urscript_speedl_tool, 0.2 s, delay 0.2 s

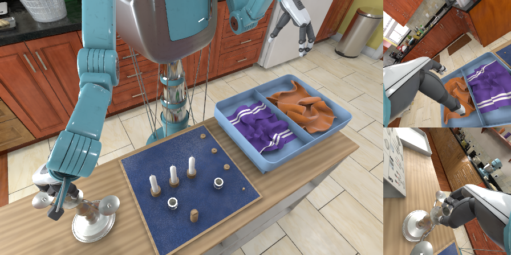R -297 501 218, 0 100 0, -96 0 29, 23, tips 14 28 124, 25 66 126, 5 67 126. L 317 341 658, 0 100 0, -70 0 72, 96, tips 15 12 123, 21 -106 124, 4 -106 125. Base. Camera 713, 1 75 66, 100 -2 0

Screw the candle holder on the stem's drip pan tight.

speedl(in_tool([-0.001, 0.000, 0.000, 0.01, -0.01, -2.14]), a=5) # right
rq_move(163) # right
set_thumb([0.000, -0.036, 0.000]) # right
set_index([-0.001, 0.023, 0.003]) # right
set_middle([0.006, 0.032, 0.003]) # right
speedl(in_tool([0.000, 0.000, 0.000, 0.00, 0.00, 0.00]), a=5) # left
rq_move(0) # left
set_thumb([0.000, 0.000, 0.000]) # left
set_index([0.000, 0.000, 0.000]) # left
set_middle([0.000, 0.000, 0.000]) # left
set_base([0.000, 0.000, 0.00])
